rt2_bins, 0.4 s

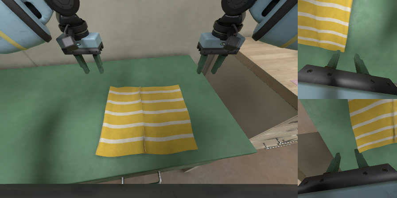R 556 -216 989, -1 -1 -100, 1 100 -1, 44. L 560 206 988, 0 -1 -100, -1 100 -1, 44. Base. Head 0 51. Camera 209 -1 1245, 63 0 -78, 0 -100 0

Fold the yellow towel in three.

0 128 128 128 128 128 128 153 128 128 128 128 128 128 153 138 86 148 128 128
